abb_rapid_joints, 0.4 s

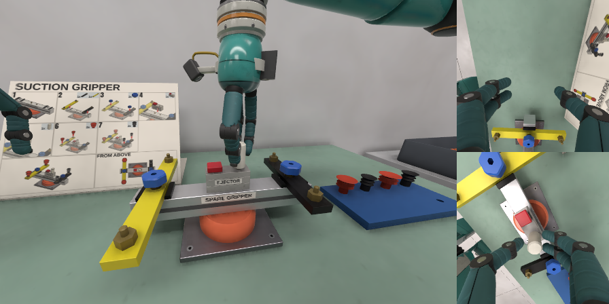R joints 85 59 -62 116 94 -95 116, 396 -146 147, 0 0 -100, 77 -64 0, 29, tips 0 -23 145, 12 23 147, -12 23 146. L joints 90 57 -67 95 -85 94 43, 484 173 157, 0 0 -100, 97 -25 0, 69, tips 0 44 145, 12 -43 147, -12 -43 147. Torso joints 482. Base. Head -24 20. Camera 193 -38 228, 86 -38 -34, -41 -91 0
T_ROB_R: MoveAbsJ [85.4,58.8,-62.5,116.0,94.1,-94.7,115.6], vmax, fine, tool0;
T_ROB_R: g_MoveTo 28.7;
T_ROB_R: Set_thumb [0.0,-23.2,145.4];
T_ROB_R: Set_index [11.5,22.6,146.6];
T_ROB_R: Set_middle [-11.5,22.5,146.3];
T_ROB_L: MoveAbsJ [90.0,56.6,-67.0,95.4,-85.4,94.0,43.5], vmax, fine, tool0;
T_ROB_L: g_MoveTo 69.3;
T_ROB_L: Set_thumb [0.0,43.8,145.1];
T_ROB_L: Set_index [11.5,-42.7,146.5];
T_ROB_L: Set_middle [-11.5,-42.6,146.5];
Set_torso [481.7];
Set_base [0.0,0.0,0.0];
Set_head [-24.1,20.1];

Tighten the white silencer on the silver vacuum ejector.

T_ROB_R: MoveAbsJ [83.9,58.6,-60.7,116.2,93.5,-95.8,65.2], vmax, fine, tool0;
T_ROB_R: g_MoveTo 29.0;
T_ROB_R: Set_thumb [0.0,-23.2,145.3];
T_ROB_R: Set_index [11.5,22.4,146.6];
T_ROB_R: Set_middle [-11.5,22.3,146.3];
T_ROB_L: MoveAbsJ [89.9,56.6,-67.1,95.3,-85.4,94.0,43.5], vmax, fine, tool0;
T_ROB_L: g_MoveTo 69.9;
T_ROB_L: Set_thumb [0.0,44.0,145.1];
T_ROB_L: Set_middle [-11.5,-42.6,146.4];
Set_base [0.0,0.1,0.0];
